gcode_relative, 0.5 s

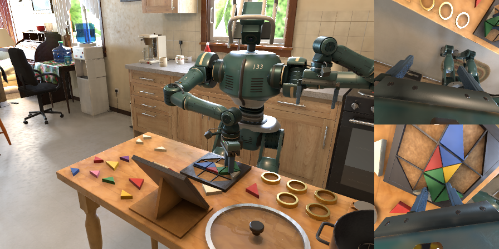R 431 55 35, 0 0 -100, -82 -57 0, 45. L 255 318 282, 0 0 -100, 0 -100 0, 110. Base. Camera 1368 364 590, -82 -44 -36, -46 89 -1

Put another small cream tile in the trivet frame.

T1 G91 G1 X0.1 Y-0.2 Z12.1
